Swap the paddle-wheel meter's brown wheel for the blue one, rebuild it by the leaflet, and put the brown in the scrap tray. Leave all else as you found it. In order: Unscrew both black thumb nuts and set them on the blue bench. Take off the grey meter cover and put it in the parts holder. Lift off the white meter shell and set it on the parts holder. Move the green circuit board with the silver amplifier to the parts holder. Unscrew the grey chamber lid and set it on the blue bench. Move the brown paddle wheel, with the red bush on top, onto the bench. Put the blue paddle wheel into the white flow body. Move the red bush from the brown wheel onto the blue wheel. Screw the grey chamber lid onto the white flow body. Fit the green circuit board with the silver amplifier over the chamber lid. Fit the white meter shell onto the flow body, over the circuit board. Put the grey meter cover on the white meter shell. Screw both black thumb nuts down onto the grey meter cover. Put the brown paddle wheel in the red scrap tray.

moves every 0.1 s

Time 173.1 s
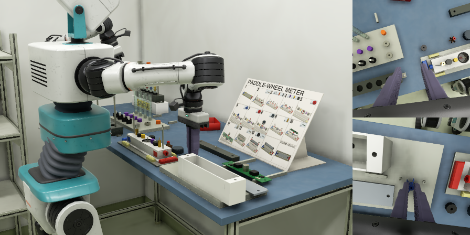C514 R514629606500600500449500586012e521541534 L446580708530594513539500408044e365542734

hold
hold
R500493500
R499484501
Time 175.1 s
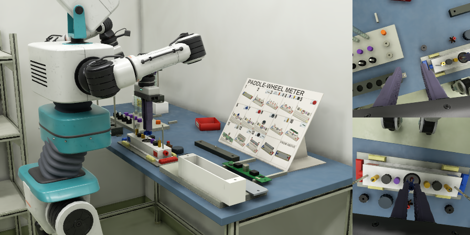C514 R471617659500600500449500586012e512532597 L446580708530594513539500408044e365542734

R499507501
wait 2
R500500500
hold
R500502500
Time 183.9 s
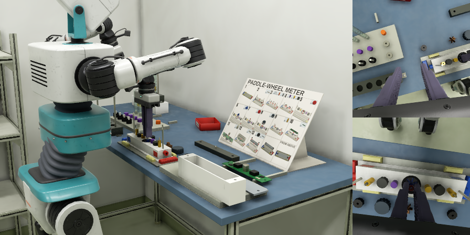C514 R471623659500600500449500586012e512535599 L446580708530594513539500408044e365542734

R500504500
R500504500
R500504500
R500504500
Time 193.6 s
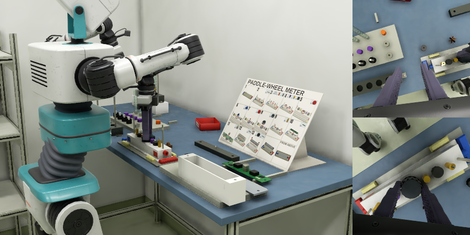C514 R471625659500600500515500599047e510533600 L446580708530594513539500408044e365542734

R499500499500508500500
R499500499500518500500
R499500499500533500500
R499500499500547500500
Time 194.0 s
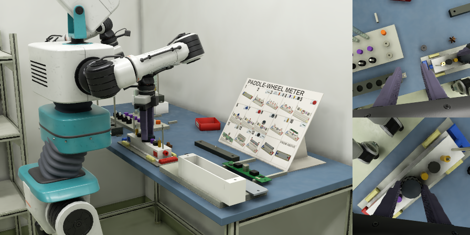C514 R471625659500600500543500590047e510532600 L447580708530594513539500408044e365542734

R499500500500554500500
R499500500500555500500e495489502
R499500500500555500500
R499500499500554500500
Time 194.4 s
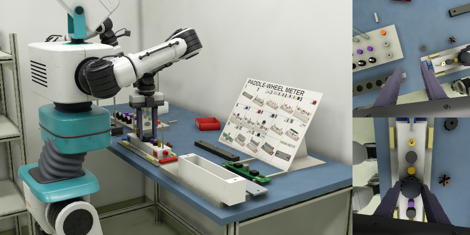C514 R471625659500600500596500529047e508528601 L446580708530594513539500408044e365542734

R499500499500554500500
R499500499500551500510
R499500500500534500507
R499500500500513500500
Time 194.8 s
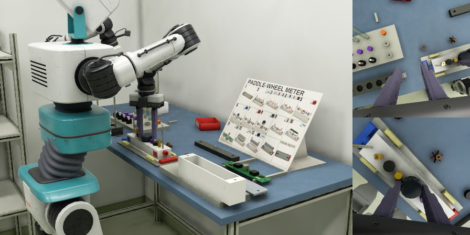C514 R471625659500600500592500460048e507525601 L446580708530594513539500408044e365542734

R499500500500491500500
R501500500500472500500
R501500500500458500500
R501500500500450500500e504506498
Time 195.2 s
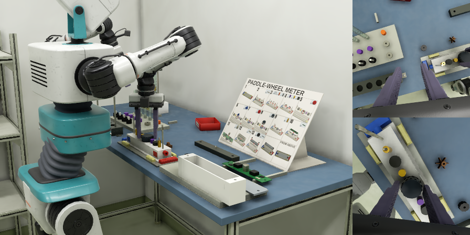C514 R471625659500600500600500496054e508527601 L446580708530594513539500408044e365542734

R500500500500446500500
R499500500500446500500
R500500500500446500500
R500500500500446500500
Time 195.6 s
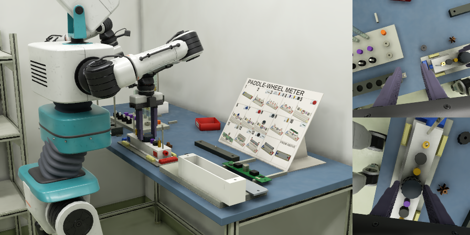C514 R471625659500600500571500571054e510531600 L446580708530594513539500408044e365542734

R501500500500446500500
R500500500500449500487e502505499
R500500500500466500500
R500500500500487500500
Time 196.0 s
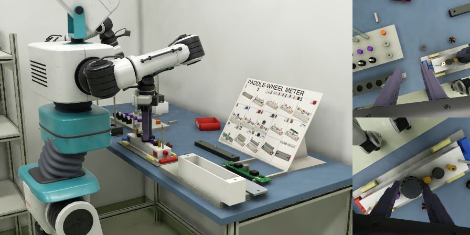C514 R471625659500600500508500600054e511533599 L446580708530594513539500408044e365542734

R500500500500509500500
R500500500500527500500
R500500500500542500500
R500500500500551500500
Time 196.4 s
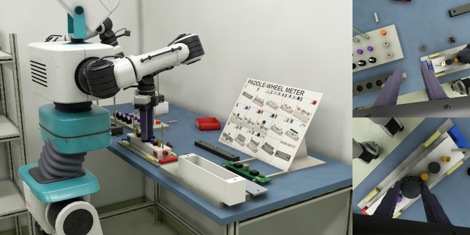C514 R471625659500600500543500590047e511532600 L446580708530594513539500408044e365542734

R500500500500554500493e495491503
R500500500500554500500
R500500499500554500500
R500500499500555500500e495489502
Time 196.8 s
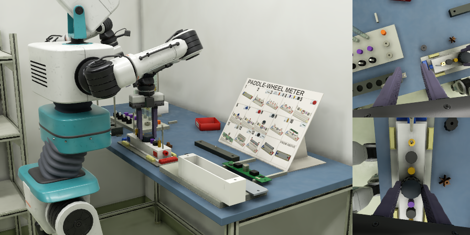C514 R471625659500600500596500529047e509529600 L446580708530594513539500408044e365542734

R500500499500555500500
R500500499500551500510
R499500499500534500507
hold
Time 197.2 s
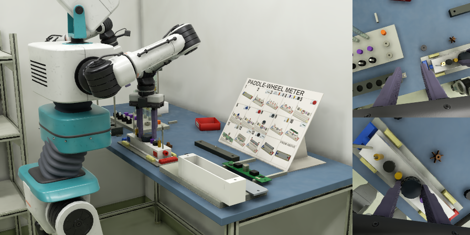C514 R471625659500600500592500460047e507525601 L446580708530594513539500408044e365542734

R499500499500490500500
R499500499499472500500
R500500501500458500500
R501500501500450500500
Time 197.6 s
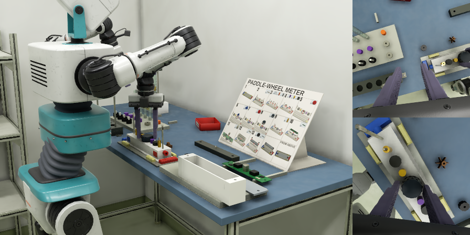C514 R471625659500600500600500495054e508527601 L446580708530594513539500408044e365542734

R500500500500446500500e504507498
R500500500500445500500
R500500500500446500500
R500500500500446500500
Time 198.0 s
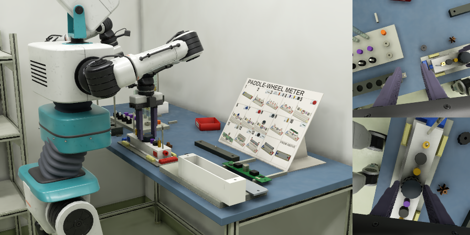C514 R471625659500600500571500571054e510531600 L446580708530594513539500408044e365542734

R501500500500446500500
R500500500499449500487
R500500500499466500500
R499501500500487500500
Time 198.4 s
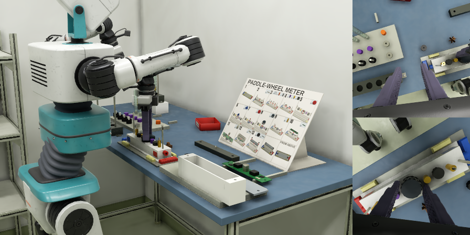C514 R471625659500600500508500600048e511534599 L446580708530594513539500408044e365542734

R500500500500509500500e498495501
R500500500500528500500
R500500500500542500500
R500500500500550500494
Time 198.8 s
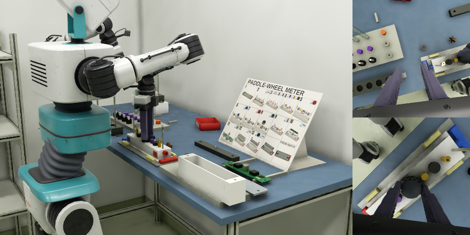C514 R471625659500600500543500590046e510532600 L446580708530594513539500408044e365542734

R500500500500554500500
R500500500500555500500e496490501
R500500500500554500500
R500500500500554500500
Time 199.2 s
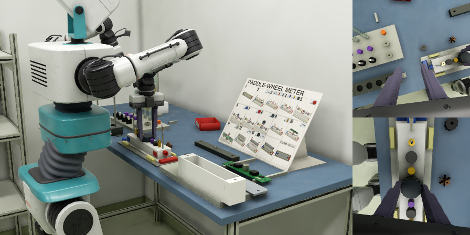C514 R471625659500600500596500529046e509529600 L446580708530594513539500408044e365542734

R500500500500554500500
R500500500500551500510
R500500500500534500508
R499500500500513500500
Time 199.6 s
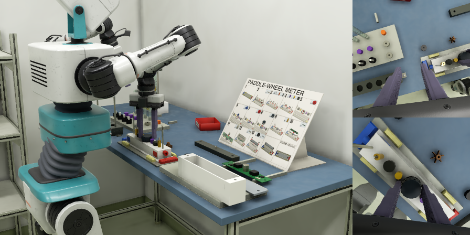C514 R471625659500600500592500461056e507526601 L446580708530594513539500408044e365542734

R500500500500491500500
R500500500500473500500e501502500
R500500500500458500500
R500500500500449500500
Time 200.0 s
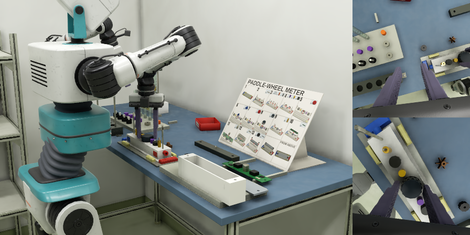C514 R471625659500600500600500496054e508527601 L446580708530594513539500408044e365542734

R501500500500446500500
R500500500500446500500
R500500500500446500500
R500500500500446500500e502505499
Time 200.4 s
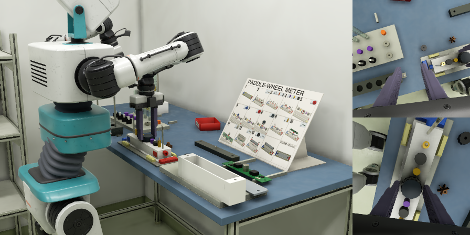C514 R471625659500600500571500571054e510531600 L446580708530594513539500408044e365542734

R500500500500446500500
R500500500500449500487 L500500500
R500501500500466500500
R500501500500484500500
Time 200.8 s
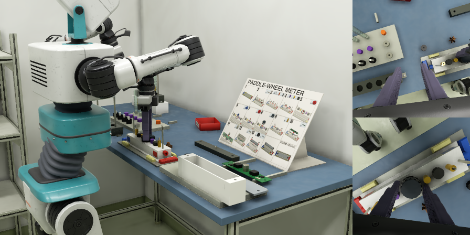C514 R471625659500600500508500600054e511534599 L446580708530594513539500408044e365542734

hold
hold
hold
R500500500500500500492
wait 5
R501500500
hold
hold
R501500500500514500500
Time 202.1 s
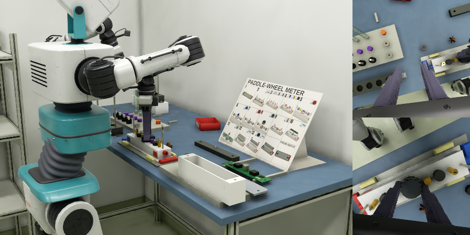C514 R471625659500600500503500600047e511534599 L446580708530594513539500408044e365542734

R501500500500531500500
R501500500500543500500
R501500500500550500500e496490502
R501500500500554500500
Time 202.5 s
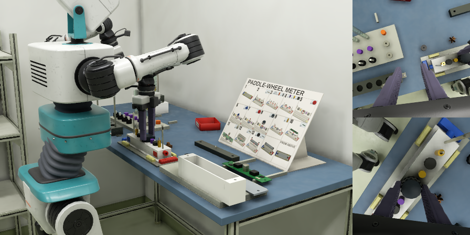C514 R471625659500600500560500580047e510532600 L446580708530594513539500408044e365542734

R501500500500555500500
R501500500500555500500
R501500500500554500500
R500500500500554500500e494488502
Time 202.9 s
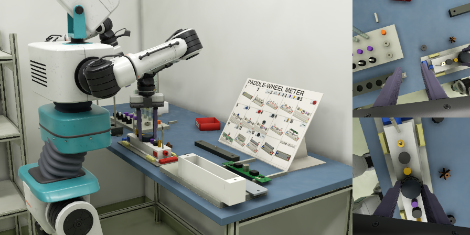C514 R471625659500600500600500509047e509528600 L446580708530594513539500408044e365542734

R500500500500551500510
R500500500500534500507
R500500500500513500500
R500500500500491500500
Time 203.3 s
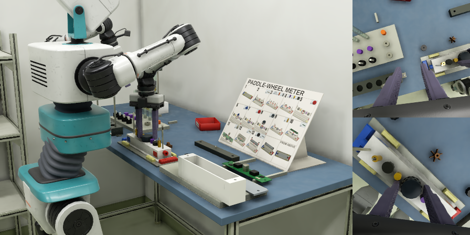C514 R471625659500600500591500459057e507525601 L446580708530594513539500408044e365542734

R500500500500473500500
R500500500500458500500
R500500500500449500500
R500500500500446500500
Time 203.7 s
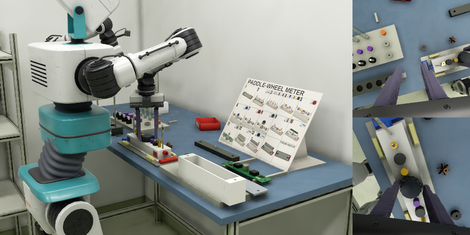C514 R471625659500600500599500516054e509529600 L446580708530594513539500408044e365542734

R500500500500446500500
R500500500500446500500e502506500
R500500500500446499500
R500500500500446500500
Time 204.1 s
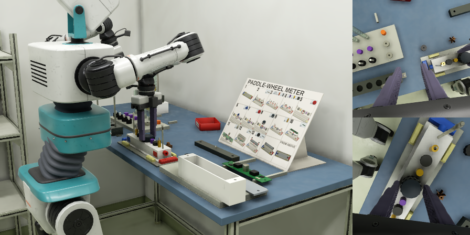C514 R471625659500600500554499584054e510532600 L446580708530594513539500408044e365542734

R500500500499449500487
R501500500500466500500
R499500500500487500500
R499500500500509500500
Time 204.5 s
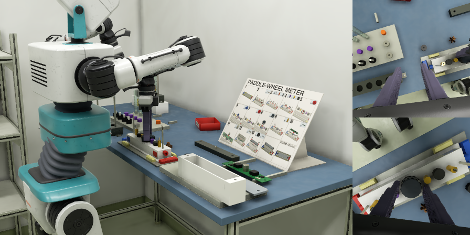C514 R471625659500600500506500600053e511534599 L446580708530594513539500408044e365542734

R500500500500527500500
R500500500500542500500e497492501
R500500500500551500500
R500500500500554500493
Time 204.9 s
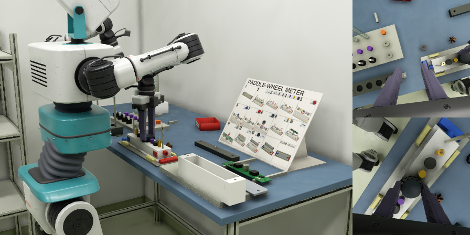C514 R471625659500600500560500580047e510532600 L446580708530594513539500408044e365542734

R500500500500554500500
R500500500500554500504
R500500500500555500500e495489502
R500500500500555500500
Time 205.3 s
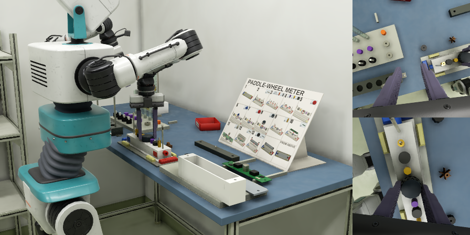C514 R471625659500600500600500509047e508528601 L446580708530594513539500408044e365542734

R500500500500551500510
R500500500500534500507
R501500500500513500500
R500500500500490500500
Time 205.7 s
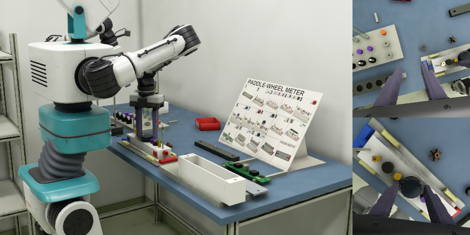C514 R471625659500600500591500458057e507526601 L446580708530594513539500408044e365542734

R500500500500472500500
R500500500500458500500
R500500500500450500500
R500500500500446500500e503507499
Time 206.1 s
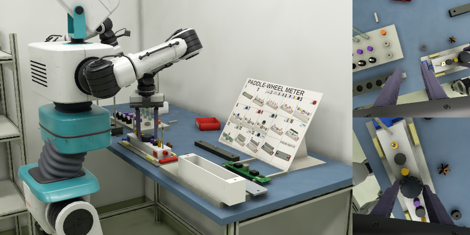C514 R471625659500600500599500516054e509529600 L446580708530594513539500408044e365542734

R500500500500445500500
R500500500500446500500
R500500500500446500500
R500500500500446500500
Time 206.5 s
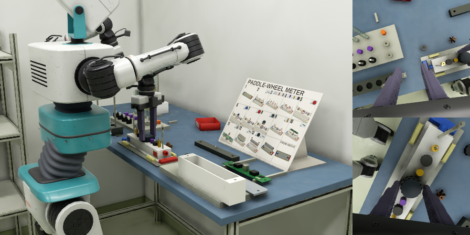C514 R471625659500600500554500584054e511533600 L446580708530594513539500408044e365542734

R500500500500449500487e501504500
R500501500500466500500
R500500500500487500500
R500500500500509500500
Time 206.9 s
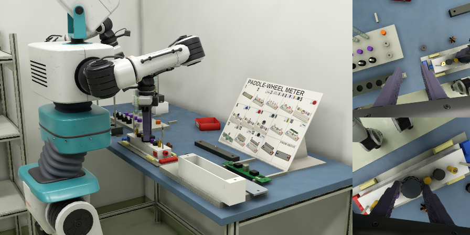C514 R471625659500600500506500600054e511534599 L446580708530594513539500408044e365542734

R500500500500528500500
R500500500500542500500
R500500500500550500500
R500500500500554500492
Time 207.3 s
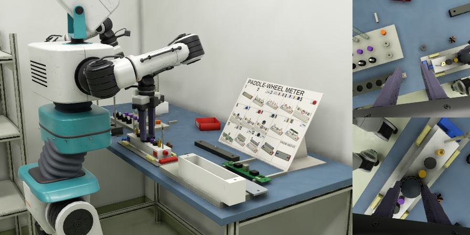C514 R471625659500600500560500580047e510532600 L446580708530594513539500408044e365542734

R500500500500555500500e496491502
R500500500500554500500
R500500500500554500500
R500500500500555500500e495490502
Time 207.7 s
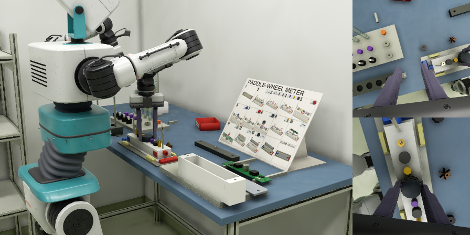C514 R471625659500600500600500509047e509529600 L446580708530594513539500408044e365542734

R500500500500551500510
R500500500500534500507
R501500500500513500500
R501500500500491500500
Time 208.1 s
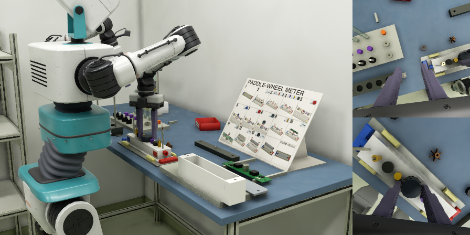C514 R471625659500600500591500459054e507526601 L446580708530594513539500408044e365542734

R500500500500472500500
R500500500500458500500
R500500500500450500500e503507499
R499500500500446500500
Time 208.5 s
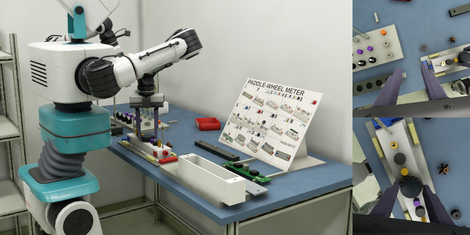C514 R471625659500600500599500515054e509529600 L446580708530594513539500408044e365542734

R500500500500445500500
R500500500500446500500
R501500500500446500500
R500501500499446500500e502506500
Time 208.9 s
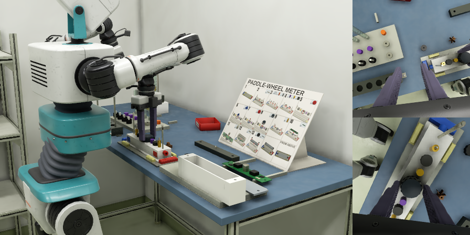C514 R471625659500600500554500584054e511533599 L446580708530594513539500408044e365542734

R500500500499449500487
R499500501500466500500
R500500500500485500500
R500500500500495500500
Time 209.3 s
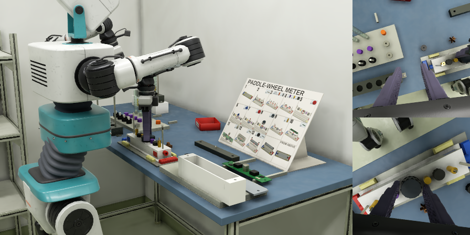C514 R471625659500600500505500600054e511534599 L446580708530594513539500408044e365542734

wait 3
R500500500500500500493
R500500500500500500504
hold
hold
R500500500500514500500
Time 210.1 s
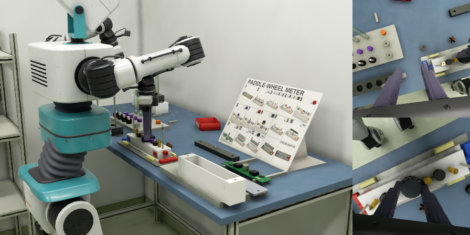C514 R471625659500600500507500600046e511534599 L446580708530594513539500408044e365542734

R500500500500530500500
R500500500500542500500
R500500500500550500500e497491501
R500500500500554500500
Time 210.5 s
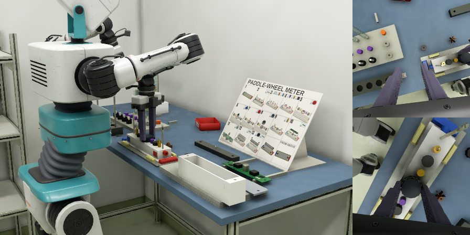C514 R471625659500600500568500573046e510532600 L446580708530594513539500408044e365542734

R500500500500555500500
R500500501500555500500
R500500501500554500500
R500500501500554500500e494488502
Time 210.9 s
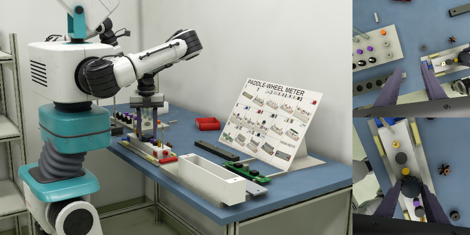C514 R471625659500600500600500498046e509529600 L446580708530594513539500408044e365542734

R500500501500551500510
R500500501500534500508
R501500501501513500500
R501500501501491500500
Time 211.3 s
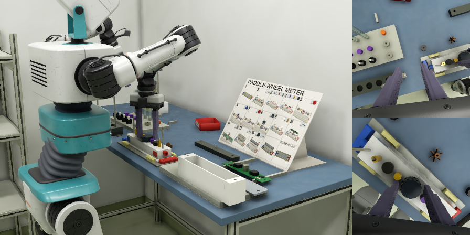C514 R471625659500600500592500461054e507526601 L446580708530594513539500408044e365542734

R500500500500473500500
R500500499500458500500
R500500499500449500500
R499501500500446500500
